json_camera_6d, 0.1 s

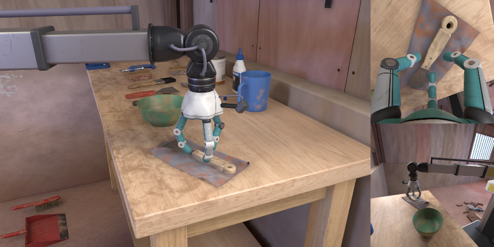R 40 62 726, 3 92 39, -74 28 -61, 52, tips 0 -34 146, 30 17 147, -30 17 147. Camera 378, -3 -92 -39
{"arm": {"position": [0.040, 0.062, 0.726], "rotation": [0.675, 0.269, -0.688, -0.738, 0.284, -0.613], "gripper": 0.052, "thumb": [0.000, -0.034, 0.146], "index": [0.030, 0.017, 0.147], "middle": [-0.030, 0.017, 0.147]}}

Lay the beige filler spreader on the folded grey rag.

{"arm": {"position": [0.039, 0.035, 0.715], "rotation": [0.675, 0.269, -0.688, -0.738, 0.284, -0.613], "gripper": 0.052, "thumb": [0.000, -0.034, 0.146], "index": [0.030, 0.018, 0.147], "middle": [-0.030, 0.017, 0.147]}}
